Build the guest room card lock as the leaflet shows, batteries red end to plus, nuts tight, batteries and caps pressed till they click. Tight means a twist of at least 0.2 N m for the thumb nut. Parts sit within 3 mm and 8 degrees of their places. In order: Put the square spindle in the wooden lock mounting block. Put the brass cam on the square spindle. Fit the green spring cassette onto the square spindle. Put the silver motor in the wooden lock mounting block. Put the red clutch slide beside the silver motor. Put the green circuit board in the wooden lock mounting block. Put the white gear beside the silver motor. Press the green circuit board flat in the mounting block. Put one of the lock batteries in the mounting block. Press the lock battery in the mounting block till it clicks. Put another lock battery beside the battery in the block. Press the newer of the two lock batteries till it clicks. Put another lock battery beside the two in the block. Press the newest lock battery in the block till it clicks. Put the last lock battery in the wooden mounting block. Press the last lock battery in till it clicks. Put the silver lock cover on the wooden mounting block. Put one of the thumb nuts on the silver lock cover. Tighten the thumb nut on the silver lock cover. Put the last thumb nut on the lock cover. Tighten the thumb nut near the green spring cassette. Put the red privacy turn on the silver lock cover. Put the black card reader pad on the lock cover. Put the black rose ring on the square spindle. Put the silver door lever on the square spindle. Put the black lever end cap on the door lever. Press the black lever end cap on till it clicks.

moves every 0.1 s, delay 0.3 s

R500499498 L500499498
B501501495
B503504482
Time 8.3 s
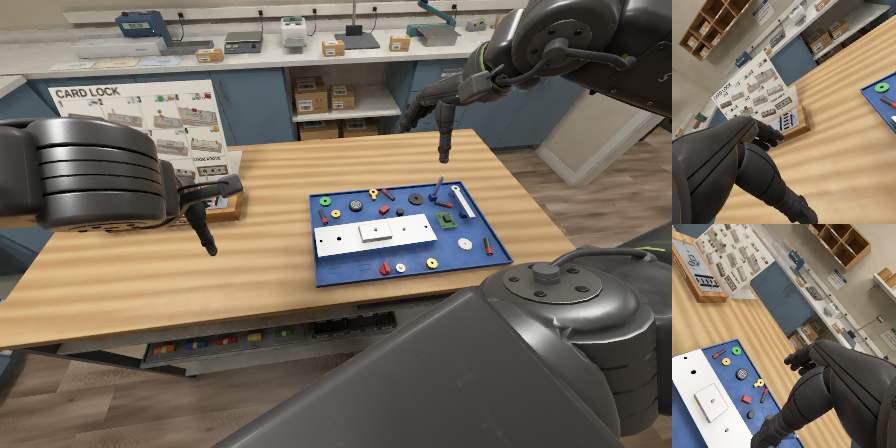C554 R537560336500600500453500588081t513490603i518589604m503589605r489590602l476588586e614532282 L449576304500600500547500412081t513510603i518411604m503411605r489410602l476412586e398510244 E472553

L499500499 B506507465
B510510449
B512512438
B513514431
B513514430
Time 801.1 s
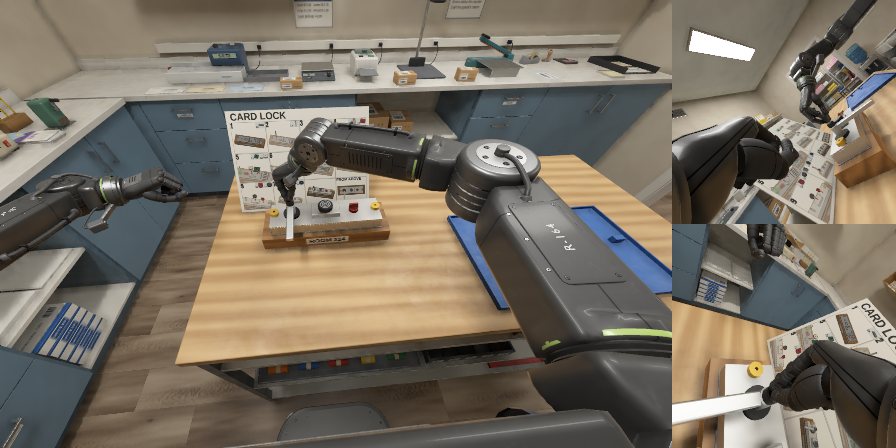C549 R470604363500600499418501558000t513535605i520542605m506542605r492534555l482533550e554554314 L409597358559573534433568470000t529446585i517465554m504466554r492468549l481468546e382564268 E495548

Rt502517492i496493497m498493496r500500498l500500498
Rt505529481i494487492m498486490r500500498l500500498
Rt501513494i496494497m498494496r500500498l500500498
Rr500501498l500501499
R501500499t505528482i495486493m499486491l500501499
Ri495485492r500501498l500501499
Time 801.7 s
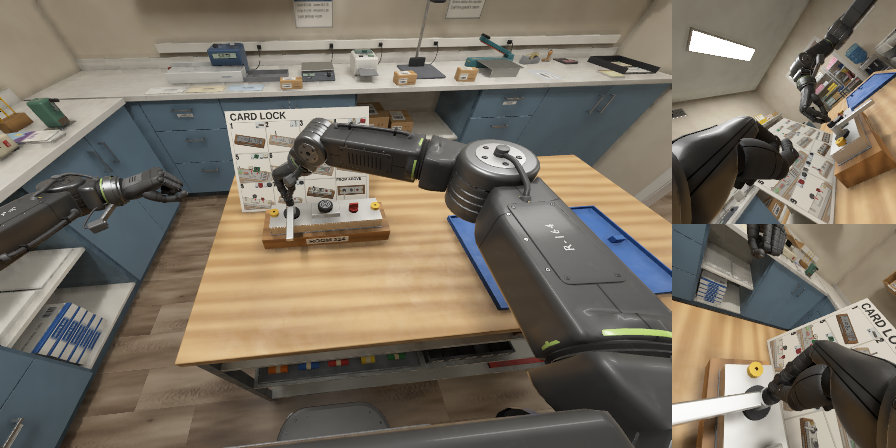C549 R470604363500600499418501558000t514539603i521540605m506540604r492534552l482533547e554554314 L409597358559573534433568470000t529446585i517465554m504466554r492468549l481468546e382564268 E495548

R502501499l500501498
R502502499t504523485m499490493r499501498
R502503499t505520487i496487493m499494496
Rt505521486
R501502498r500501500
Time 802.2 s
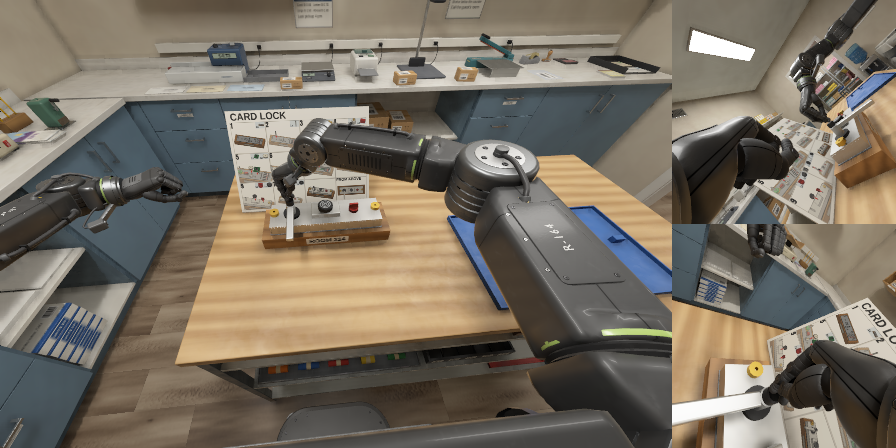C549 R469604363500600499418501558000t512545601i519539604m504533600r492535549l482534544e554554314 L409597358559573534433568470000t529446585i517465554m504466554r492468549l481468546e382564268 E495548

R501503499i496487493
hold
R501504499
hold
R502505499
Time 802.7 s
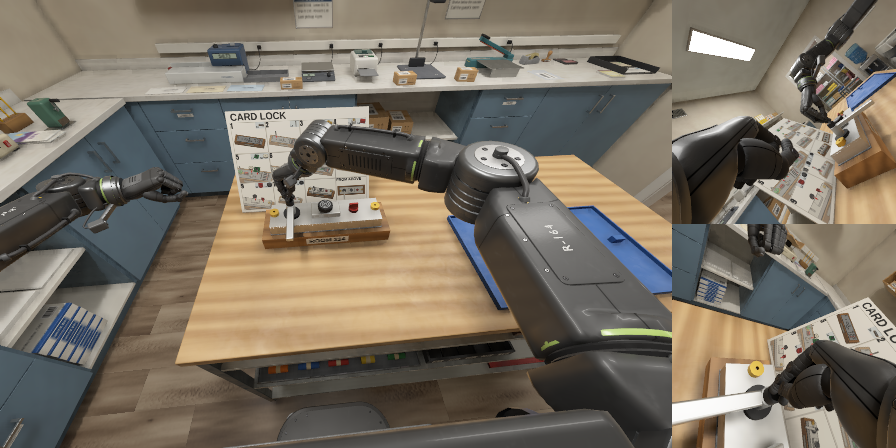C549 R469605364500600499418501558000t512545601i519539604m504533600r491536548l482535543e554555314 L409597358559573534433568470000t529446585i517465554m504466554r492468549l481468546e382564268 E495548

R502505499
hold
hold
hold
hold
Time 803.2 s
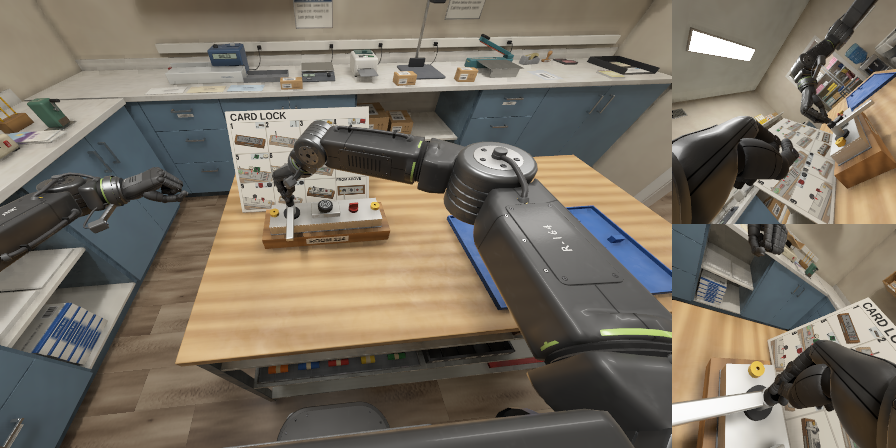C549 R469605364500600499418500558000t512545601i519538604m504533600r492536548l482535543e554555315 L409597358559573534433568470000t529446585i517465554m504466554r492468549l481468546e382565268 E495548

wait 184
R502503500
R502501500
R502499500
R501497500
R501496500
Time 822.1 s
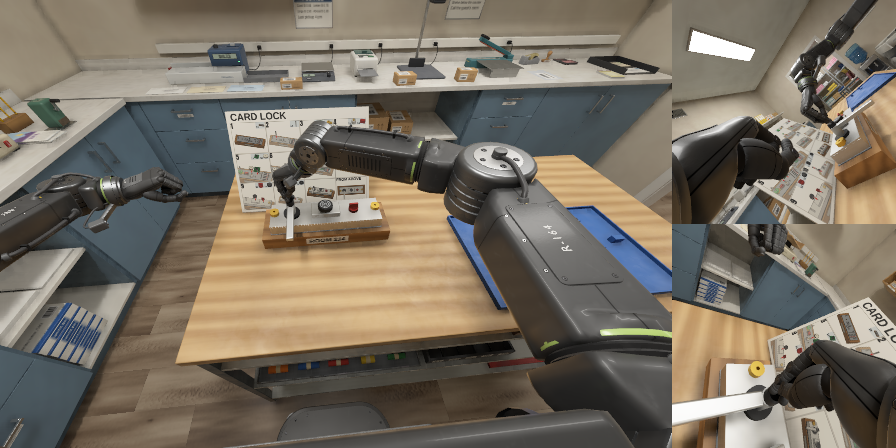C549 R469605364500600499418500558000t512545601i519538604m504533600r492536548l482535543e554555315 L409597358559573534433568470000t529446585i517465554m504466554r492468549l481468546e382564269 E495548

R501495500501499500500
R501494500
R502493500
R502495500e497496500
hold
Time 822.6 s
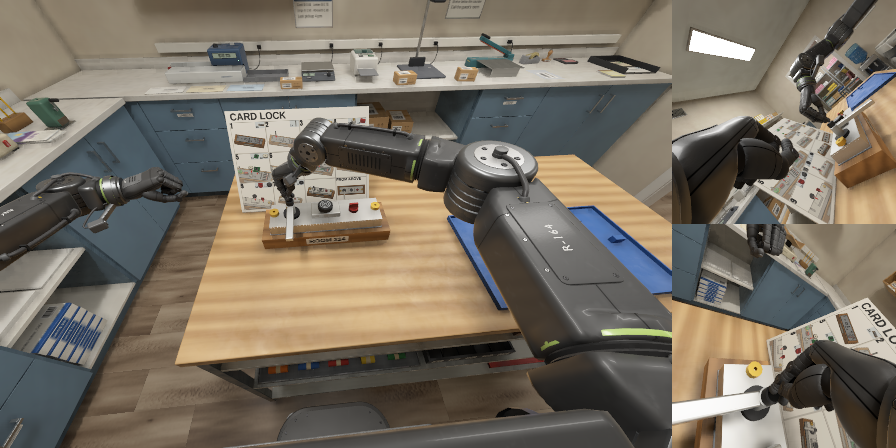C549 R469604364500600499418501558000t512545601i519539604m504533600r492536548l482535543e554555314 L409597358559573534433568470000t529446585i517465554m504466554r492468549l481468546e382564268 E495548

hold
hold
hold
hold
hold
hold
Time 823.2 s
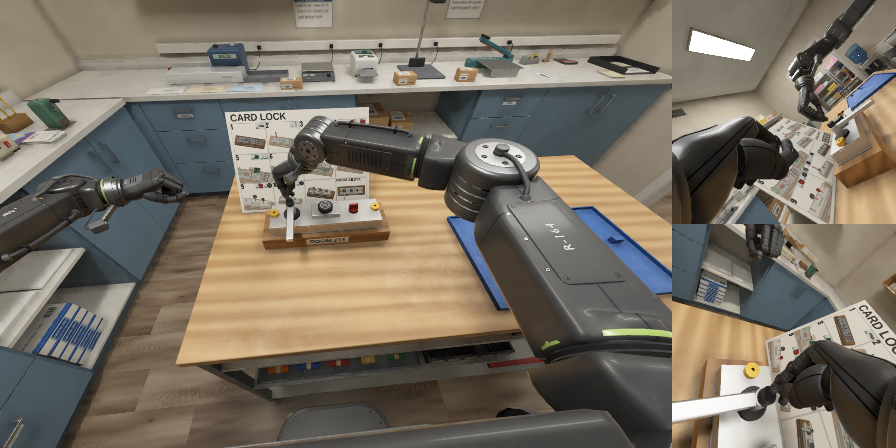C549 R470603364500600500418500557000t512545601i519539604m504533600r492536548l482535543e554554314 L409598358559573534433568470000t529446585i517465554m504466554r492468549l481468546e382565268 E495548

Rt503516490i497490495m500496498
Rt510520489i500501500m500499500
Rt521524485i506530504m502522510r500496512l501499502
Rt530528479i506558495m502562508r498509541l500499523
Rt532529473i503570477m500583490r494550551l493523543
Rt520526469i497547477m498569477r492587522l483560532
Rt505518478i497524481m498538476r495577493l482568505
Rt502510485i497506494m499509492r500534487l489540492
Rt501501498i496496504m499495504r501507495l498512493
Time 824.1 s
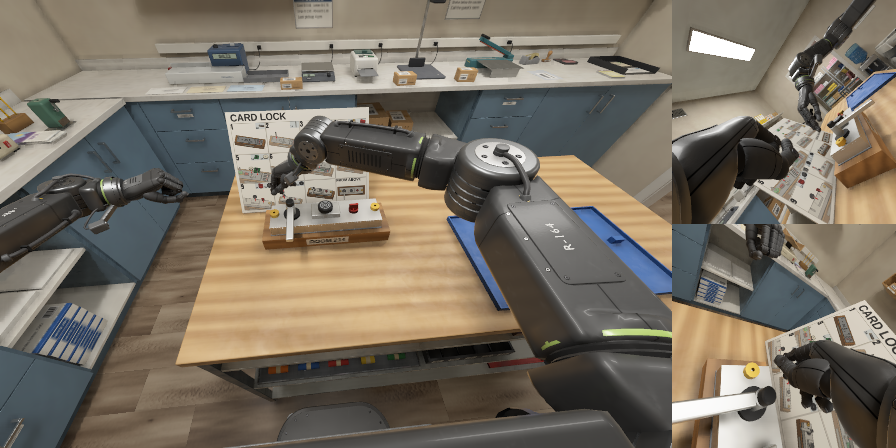C549 R470603364500600500418500557010t541570584i526595602m506590610r490544589l482533568e554554314 L409598358559573534433568470000t529446585i517465554m504466554r492468549l481468546e382565268 E495548

Rt501488508i492470518m499466517r501484510l501496503
Rt493475513i492444519m500428504r503441509l505471510
Rt482465508i496436511m502423473r506421480l513442494
Rt473463497i499456501m502448459r506439459l514444471
Rt480473495i501478497m502482470r503476461l505467466
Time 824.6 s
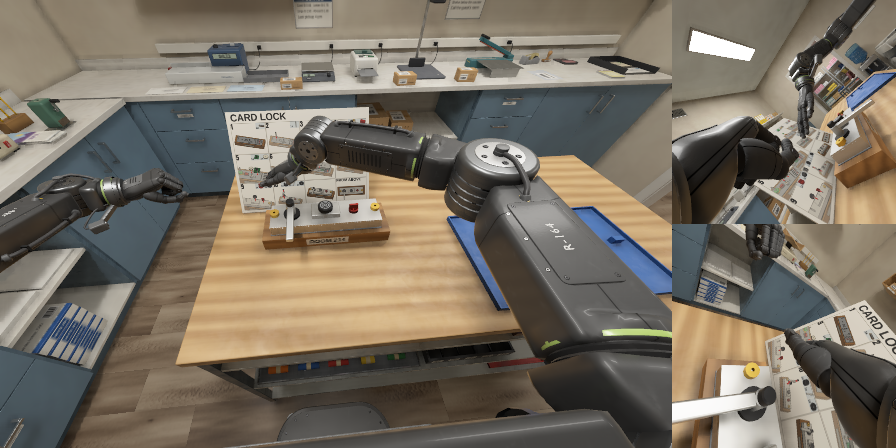C549 R470603364500600500418500557014t548584565i519607594m503615598r486613590l466595579e554554314 L409598358559573534433568470000t529446585i517465554m504466554r492468549l481468546e382565268 E495548

Rt488486495i500495499l503492478
Rt495494499i500498499m500499495r500500494l503500494
Rt497497499i500496499m500500496l501500496
R502500498
R503500497i501496499
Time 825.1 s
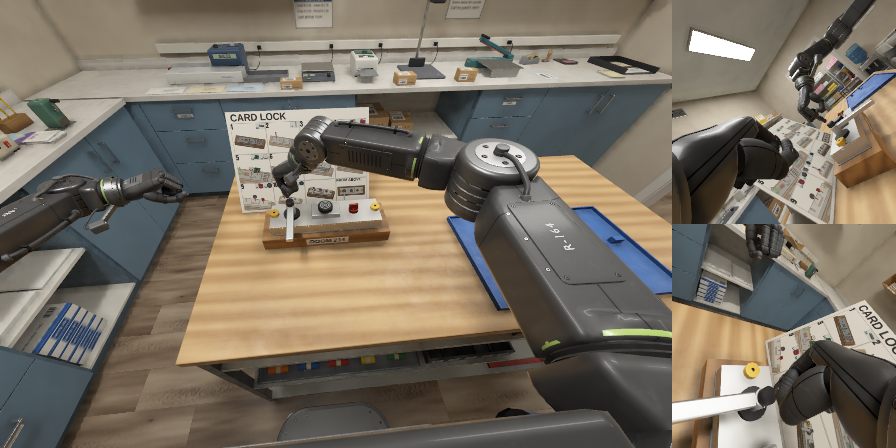C549 R470603364500600500418500557000t521540569i514544606m505536566r492534558l480532554e554554314 L409598358559573534433568470000t529446585i517465554m504466554r492468549l481468546e382565268 E495548

R504501496i500499500
R505501496
R505501496
R504501496
hold
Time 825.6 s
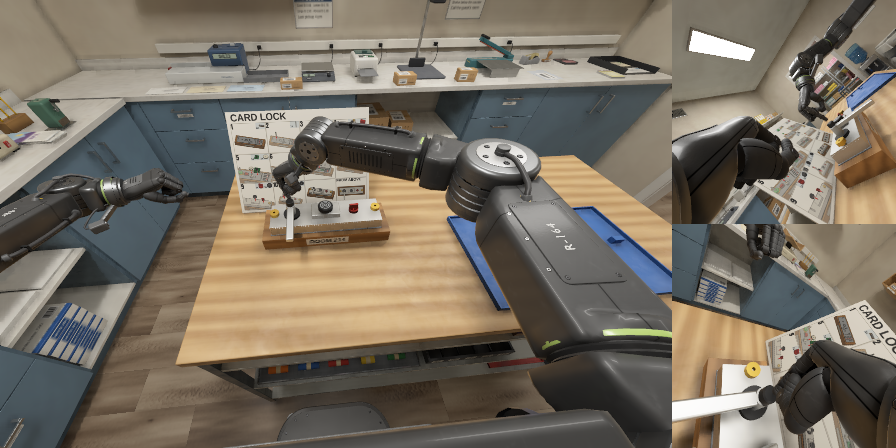C549 R470603364500600500418500557000t518537568i515540605m505536562r492534556l481532550e555554314 L409598358559573534433568470000t529446585i517465554m504466554r492468549l481468546e382565268 E495548

hold
R501501498
R501502499
R501502499
R502502499
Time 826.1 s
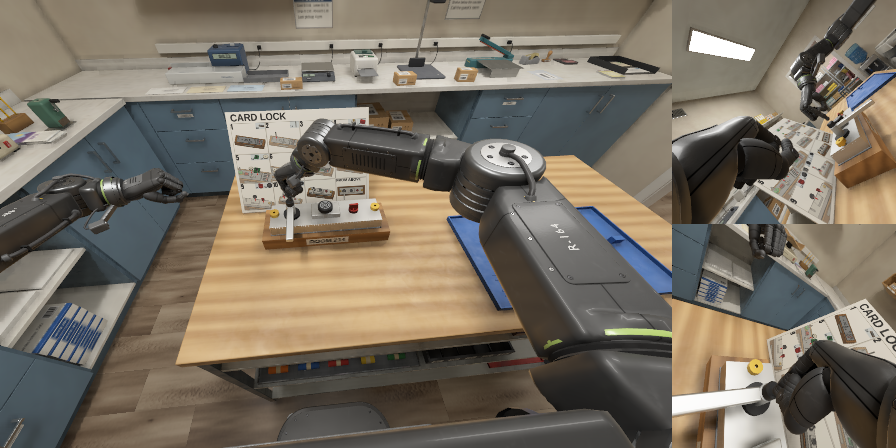C549 R471604363500600500418500557000t518537568i514540605m505536562r492534556l481532550e556554314 L409598358559573534433568470000t529446585i517465554m504466554r492468549l481468546e382565268 E495548

R502502499
R502502499
hold
R501502499
hold
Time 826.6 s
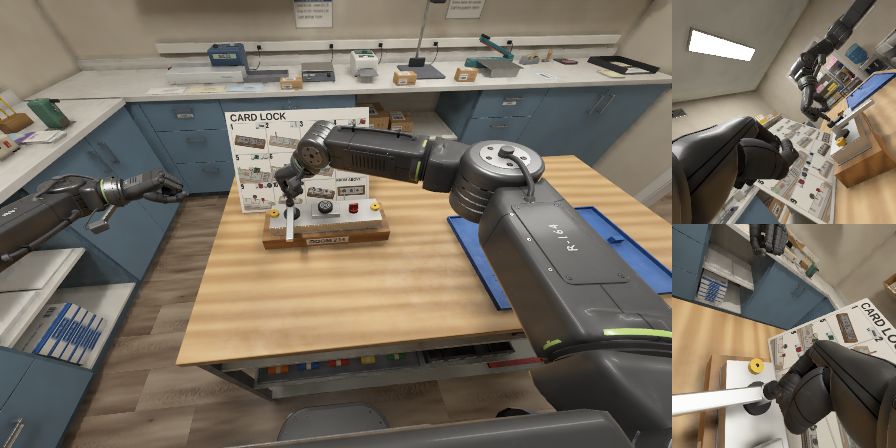C549 R471605363500600500418500557000t518537568i514540605m505536562r492534556l481532550e556555314 L409598358559573534433568470000t529446585i517465554m504466554r492468549l481468546e382565268 E495548

R502503499
R502504499
R502505499i500502501
hold
R502506499i499503501
Ri499505502
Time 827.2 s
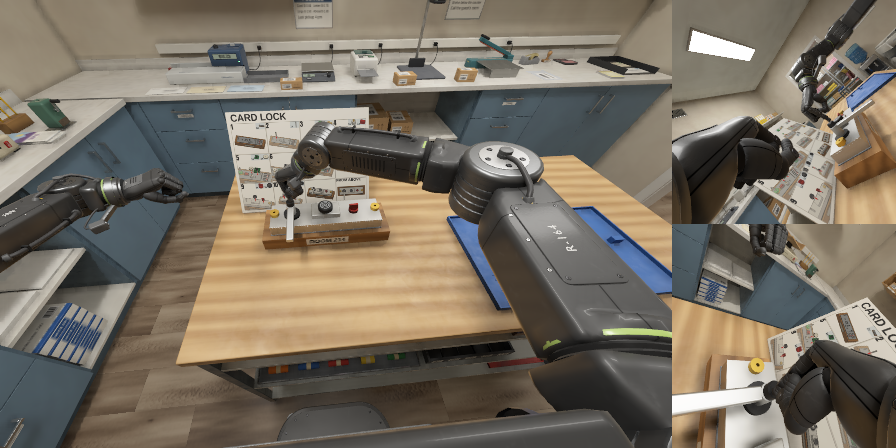C549 R471605363500600500418500557000t518537568i515539604m505536562r492534556l481532550e556555314 L409598358559573534433568470000t529446585i517465554m504466554r492468549l481468546e382565268 E495548

hold
Ri499506502
hold
Ri499506502
Ri499507502
R502506499501500500500i498508503
R502505499502500502500
R502505499503500504500
R502505499504500505500i499507502
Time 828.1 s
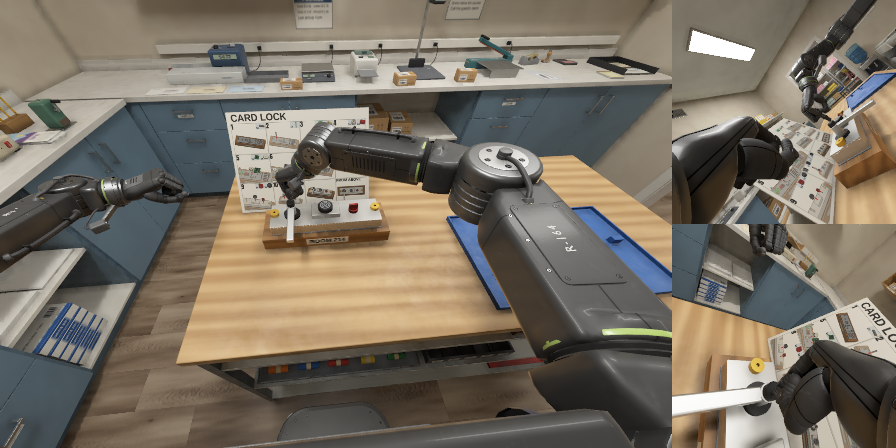C549 R471605364500600500418500557000t518537568i515537604m505536562r492534556l481532550e556555315 L409598358559573534433568470000t529446585i517465554m504466554r492468549l481468546e382565269 E495548

R503506499504500506500
R503506499504500506500i498508503
R503507499504500506500i498510503
R503507499504500506500
R503508499504500506500i498508502
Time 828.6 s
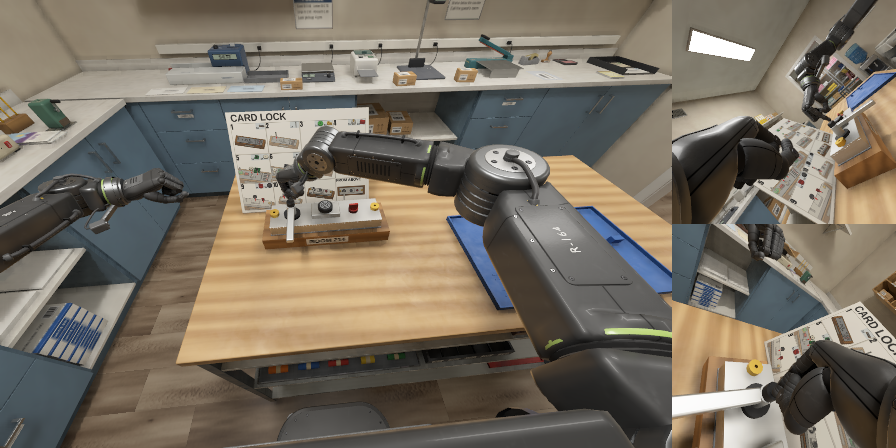C549 R471605364494600504418493557000t518537568i515538603m505536562r492534556l481532550e559556314 L409598358559573534433568470000t529446585i517465554m504466554r492468549l481468546e382565269 E495548

R503509499504500506500
R502509499503500504500i499507502
Ri499506502
hold
R502508500500500500500
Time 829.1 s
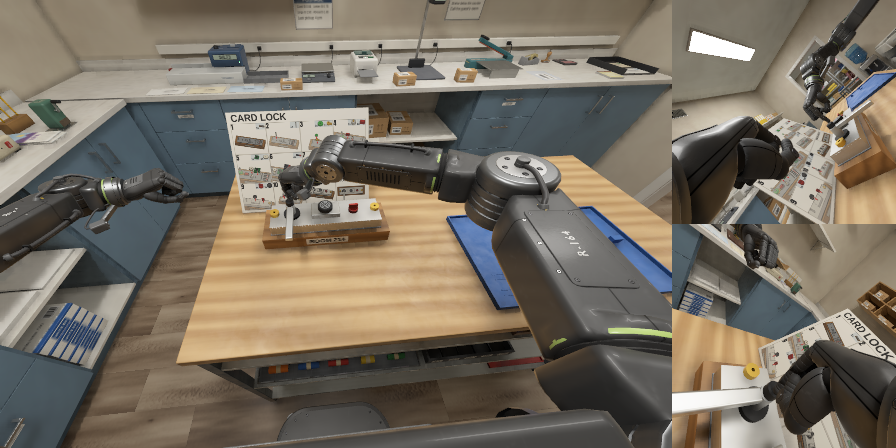C549 R471605364486599510419483556000t518537568i514541604m505536562r492534556l481532550e564559314 L409598358559573534433568470000t529446585i517465554m504466554r492468549l481468546e382565269 E495548

hold
Ri499504501
R501509500i499503501
Ri500501501
Ri500500501
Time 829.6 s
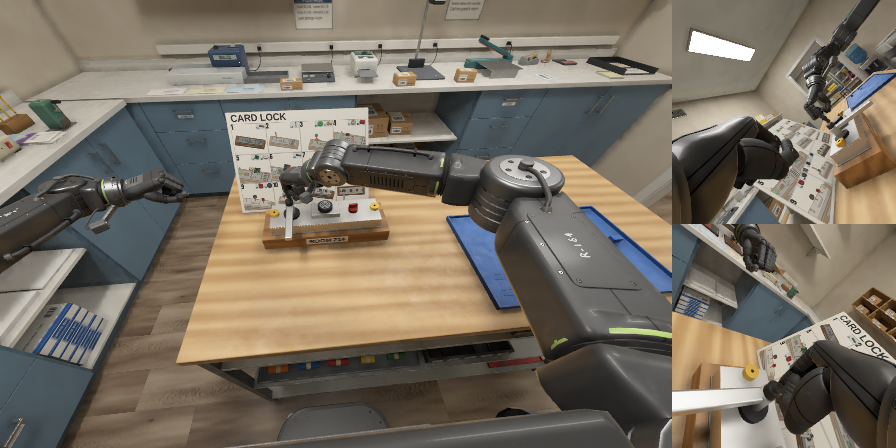C549 R471605364482598512420478556000t518537568i514543605m505536562r492534556l481532550e565560314 L409598358559573534433568470000t529446585i517465554m504466554r492468549l481468546e382565269 E495548

R501510500i500499500e496500501
R501511500i500499499
Ri500499499
R502512500i500499499
hold
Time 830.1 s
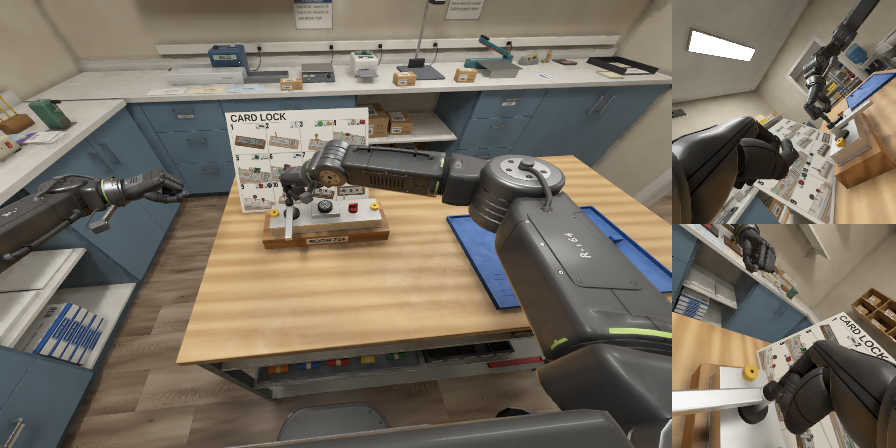C549 R471605364482598513420478556000t518537568i514541605m505536562r492534556l481532550e565559314 L409598358559573534433568470000t529446585i517465554m504466554r492468549l481468546e382565269 E495548

hold
Ri499502501
Ri500501501
Ri500501501
Ri500500501
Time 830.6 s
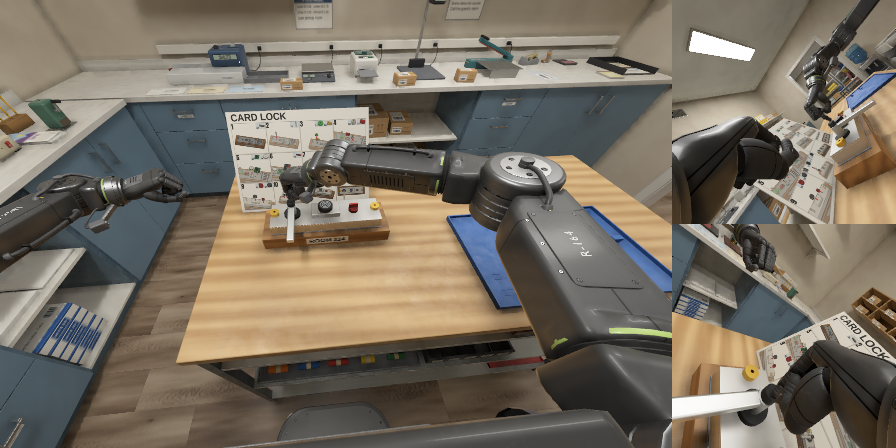C549 R471605364482598512420478556000t518537568i515536602m505536562r492534556l481532550e565558314 L409598358559573534433568470000t529446585i517465554m504466554r492468549l481468546e382565269 E495548

Ri500499500
R503509499
R503508499i500499499
R503506499i500501500
R503505499
R503503499
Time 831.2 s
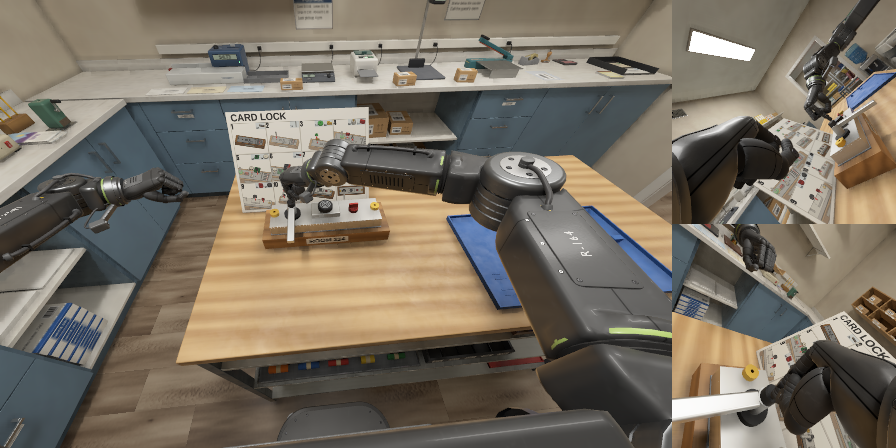C549 R471605364482598512420478556000t518537568i516533602m505536562r492534556l481532550e565558314 L409598358559573534433568470000t529446585i517465554m504466554r492468549l481468546e382565269 E495548

R503501499
R503500499
R502498499499500498500
R500496499496500495500i500499500
R497494499494500492500i500498500
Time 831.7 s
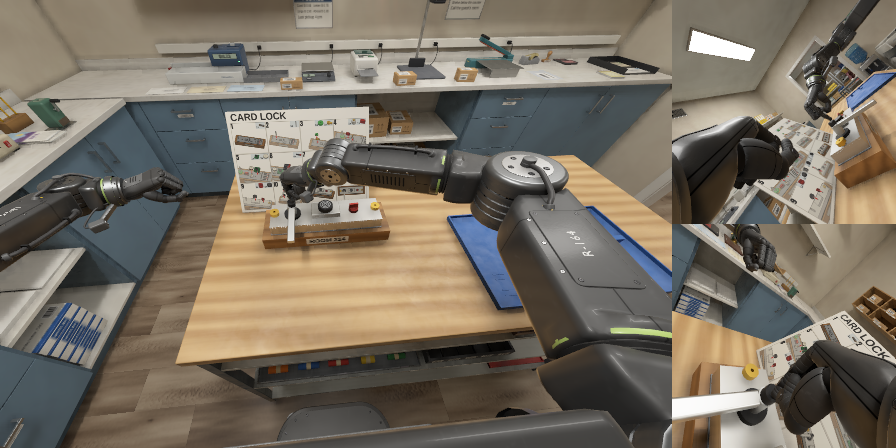C549 R472605364483598512420479556000t518537568i516535602m505536562r492534556l481532550e565558313 L409598358559573534433568470000t529446585i517465554m504466554r492468549l481468546e382565268 E495548

R495492498493500490500i499501501
R494491498493500489500i499503501
R495492498493500489500i500503501
R496493499494500491500
hold
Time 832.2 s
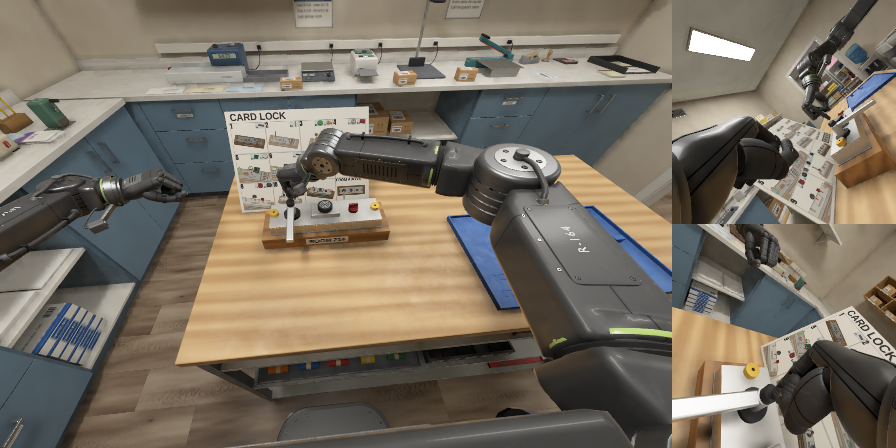C549 R471604363491599505419490557000t518537568i515537603m505536562r492534556l481532550e561556314 L409598358559573534433568470000t529446585i517465554m504466554r492468549l481468546e382564268 E495548

hold
hold
hold
hold
Rt500501503i499507502m500500503
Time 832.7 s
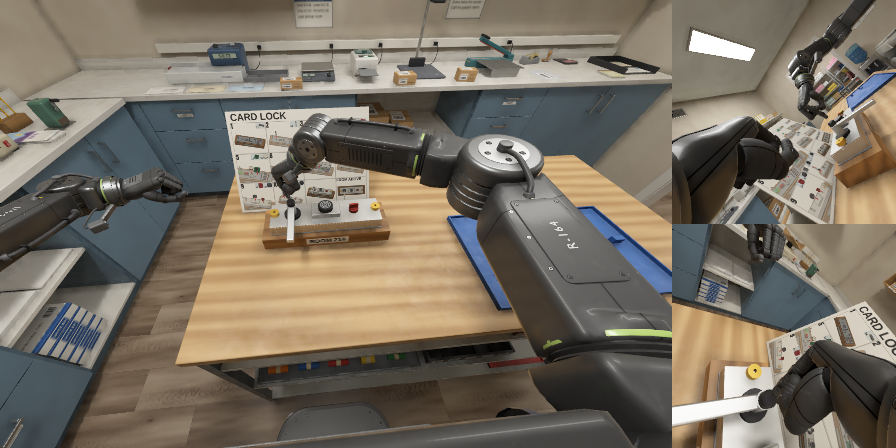C549 R470602363501600499418501557000t518537568i515538604m505536562r492534556l481532550e554553314 L409598358559573534433568470000t529446585i517465554m504466554r492468549l481468546e382564268 E495548

Rt498494524i499525505m499502517
Rt496474536i501539503m499520535l501501500
Rt496458531i504543499m500546538
Rt497459513m501545524
Rt499477501i504515497m501531508
Rt499489498i502507498m501516500
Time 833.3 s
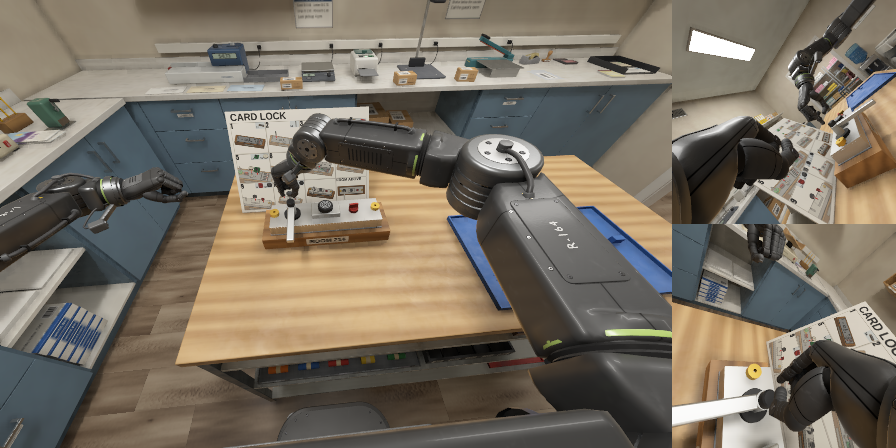C549 R470602363501600499418501557019t515524598i515566609m504545590r492534556l482533550e554552314 L409598358559573534433568470000t529446585i517465554m504466554r492468549l481468546e382564268 E495548

hold
hold
R502500499t500505501i500497501m500497500
R502502498t500511501i500491501m500491500
Rt500515501i500488501m500488500
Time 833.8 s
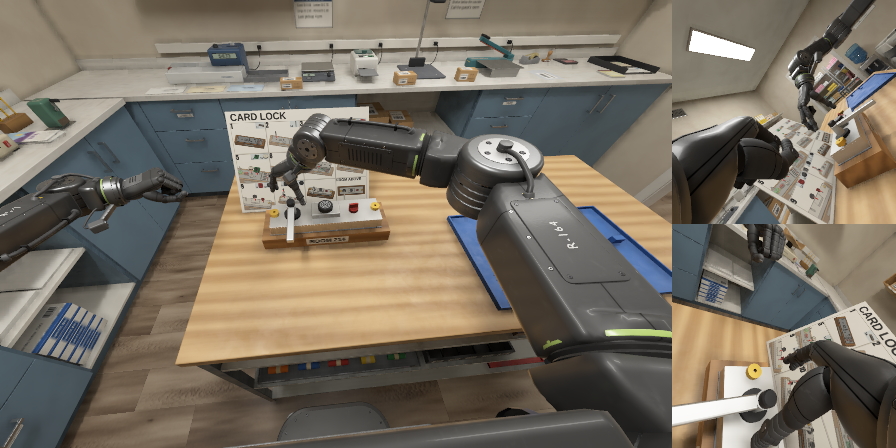C549 R470602363501600499418501557081t512490603i520589604m506589605r492534556l482533550e554553314 L409598358559573534433568470000t529446585i517465554m504466554r492468549l481468546e382564268 E495548

R502503498t500512500i500489500m500488500
R503503498501500501500t500510500i500490500m500488500
R503503498t500510500i500489500m500488500
R502504498t500506500i500490500m500493500
R500504498t500505500i500496500m500495500
R500505498t500501500m500499500
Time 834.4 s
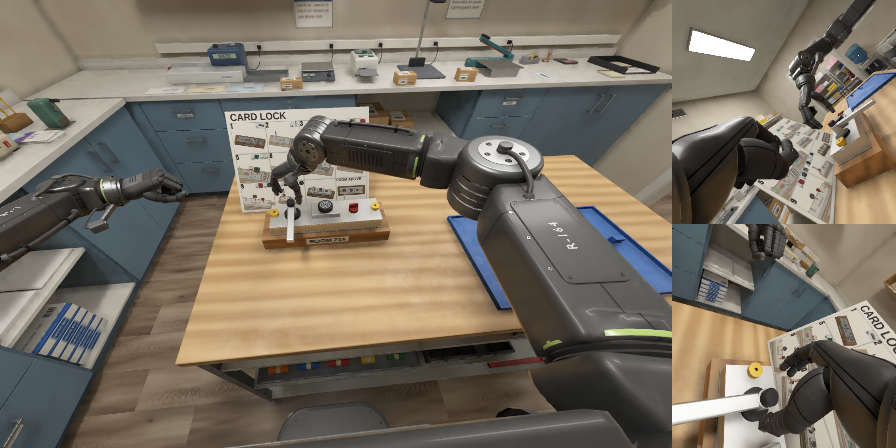C549 R470603363501600499418501557055t513507605i519574606m505574605r492534556l482533550e555553314 L409598358559573534433568470000t529446585i517465554m504466554r492468549l481468546e382565268 E495548

R500505498t500506499i500498499m500496499r500500499l500500499
R500505499t500500499i500498500m500499500r500501500l501500500
R500505498t500506499i500495499m500496499r500500499l501500499
R501505498t500498500i501500500m500500501r500500501l501500500
R501504498
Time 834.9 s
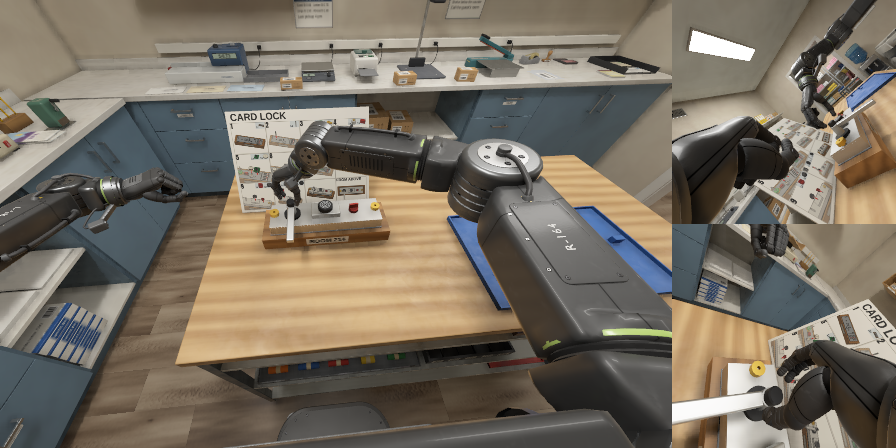C549 R470605363500600500418500557038t513515605i519565605m505565605r492534555l482533550e555554314 L409598358559573534433568470000t529446585i517465554m504466554r492468549l481468546e382565268 E495548

R502503499m500501500
Ri500501500
hold
hold
Rt500502500i500498500m500498500
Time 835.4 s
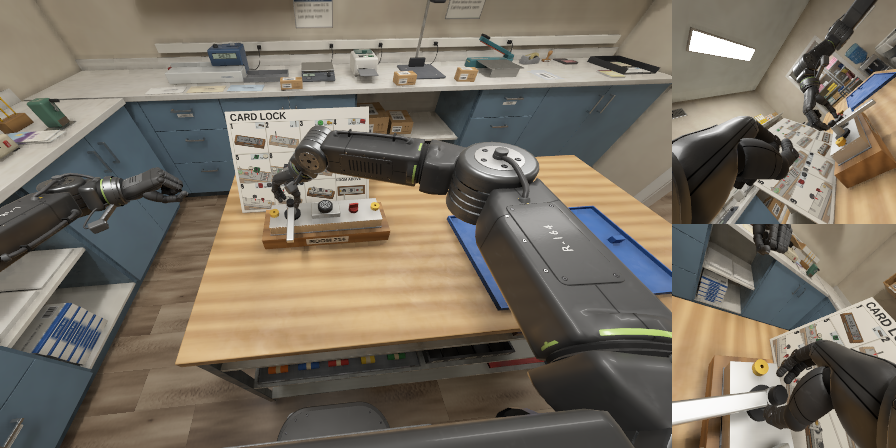C549 R470607362500600500418500557036t513515604i520564605m505564606r492534556l483533550e555555314 L409598358559573534433568470000t529446585i517465554m504466554r492468549l481468546e382565268 E495548

Rt500505500i500496500m500496500
Ri500496500m500496500
Ri500496500m500496500
Rt500503500i500496500m500496500
Rt500503500i500496500m500496500
Rt500503500i500496500m500496500
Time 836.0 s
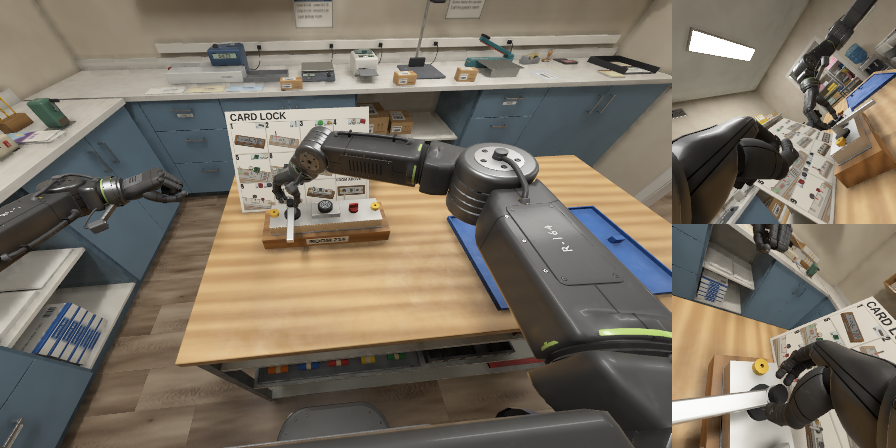C549 R470607363500600500418500557029t513519604i520560605m505560605r492534556l483533550e555556314 L409598358559573534433568470000t529446585i517465554m504466554r492468549l481468546e382565268 E495548

Rt500503500i500496500m500496500
Rt500503500i500496500m500496500
Rt500504500i500496500m500501500
Rt500499500i500496500m500501500
Ri500496500
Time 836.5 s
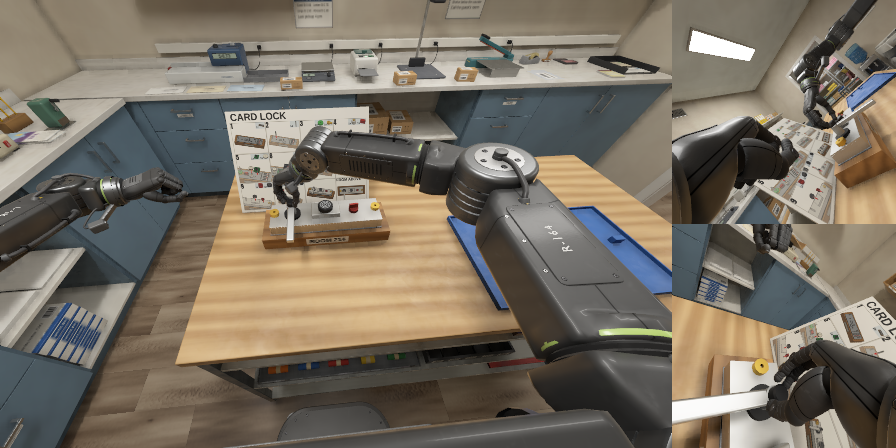C549 R470607363500600500418500557020t513522604i520554605m505555605r492534556l483533550e555556314 L409598358559573534433568470000t529446585i517465554m504466554r492468549l481468546e382565268 E495548

Ri500495500
Rt500504499i499499499m500498499r500500499
Rt501509498i499498498m500496498r500500498l500500498
Rt500508499i499499499m500497499r500500497
Ri499497499l500500498
Rt500508498i499496499m500496499r500500498l500500498
Rt500509498i499495499r500500498
